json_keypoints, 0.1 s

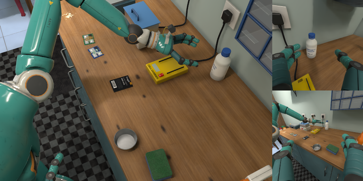R 358 32 258, 18 97 -17, 98 -19 -1, 126, tips 0 -75 146, 12 74 147, -12 74 147. L 518 599 153, 95 18 -26, 20 -98 5, 93, tips 0 56 146, 12 -55 147, -12 -55 147. Camera 542 -120 891, -19 54 -82, 94 33 0
{"right": {"points": [336.2, -84.4, 278.5, 286.1, 45.4, 258.9, 429.6, 18.2, 256.8], "thumb": [0.0, -74.9, 145.6], "index": [11.5, 73.6, 146.7], "middle": [-11.5, 73.6, 146.7]}, "left": {"points": [404.5, 576.9, 185.1, 529.6, 543.6, 156.0, 506.5, 654.5, 150.8], "thumb": [0.0, 55.9, 145.6], "index": [11.5, -54.5, 146.6], "middle": [-11.5, -54.5, 146.6]}}

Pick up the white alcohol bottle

{"right": {"points": [336.2, -84.4, 278.3, 286.1, 45.4, 258.7, 429.7, 18.2, 256.6]}, "left": {"points": [414.6, 579.3, 165.6, 542.9, 560.5, 137.1, 508.3, 668.5, 136.1], "thumb": [0.0, 56.1, 145.5], "index": [11.5, -54.9, 146.6], "middle": [-11.5, -54.9, 146.6]}}
